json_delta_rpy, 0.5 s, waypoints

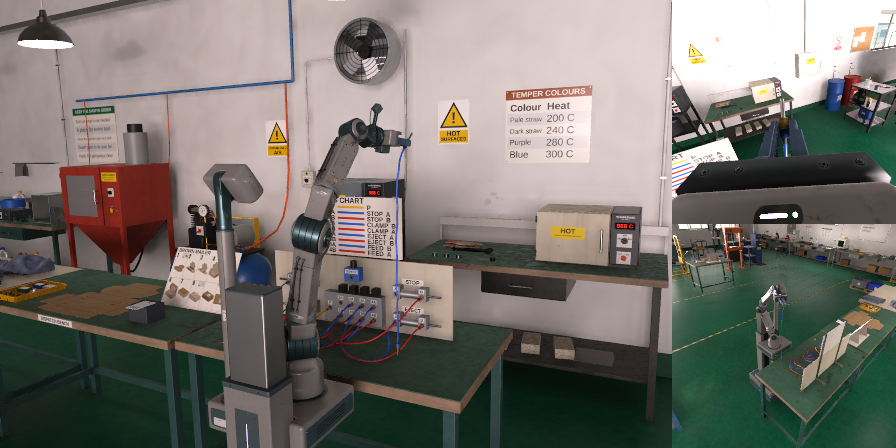R 408 -210 1597, 92 -36 -18, -36 -93 0, 14. Base. Camera -1289 -938 1625, 85 50 -16, 50 -86 -3

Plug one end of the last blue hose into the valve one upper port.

{"arm": {"position": {"x": 102.5, "y": -162.0, "z": -39.1}, "rotation": {"roll": -0.3, "pitch": 0.6, "yaw": 7.9}, "grip": 0.00}}
